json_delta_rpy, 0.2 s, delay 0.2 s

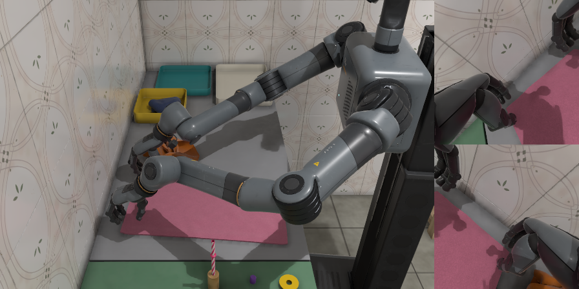R 719 49 868, 0 0 -100, 99 10 0, 32, tips 17 22 123, 26 71 125, 6 71 124, -15 71 121. L 714 261 875, 3 0 -100, -100 8 -3, 32, tips 17 -23 124, 26 -71 124, 6 -70 124, -15 -71 121. Base. Camera 380 1099 1734, 8 -81 -58, -99 -10 0

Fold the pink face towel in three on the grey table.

{"right": {"position": {"x": 0.7, "y": 0.8, "z": -9.3}, "rotation": {"roll": 0.0, "pitch": 0.1, "yaw": -0.5}}, "left": {"position": {"x": 2.7, "y": 0.5, "z": -11.3}, "rotation": {"roll": -0.2, "pitch": 0.5, "yaw": 0.8}}}
